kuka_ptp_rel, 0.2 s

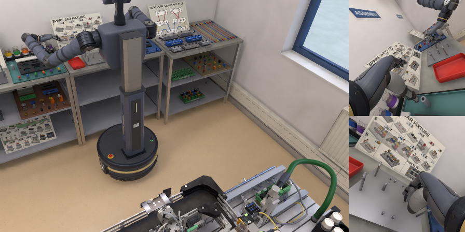R joints 92 11 -128 118 -159 84 -47, 481 0 64, 31 8 -95, 95 -3 31, 0, tips 21 44 80, 17 46 124, 6 44 74, -10 40 66, -22 39 59. L joints 38 39 -6 63 102 -91 -76, 580 328 143, 15 -48 -86, -25 83 -50, 96, tips 15 12 123, 21 -106 124, 4 -106 125, -13 -107 122, -28 -104 102. Torso joints 732. Base. Camera -1597 701 1247, 61 -45 -65, -53 -84 8

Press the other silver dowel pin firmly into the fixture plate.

R: PTP_REL {A1 -1.27, A2 -4.08, A3 1.85, A4 -3.31, A5 1.99, A6 1.03, A7 -0.55}
L: PTP_REL {A1 -0.27, A2 0.09, A3 0.13, A4 0.44, A5 0.08, A6 0.08, A7 0.16}
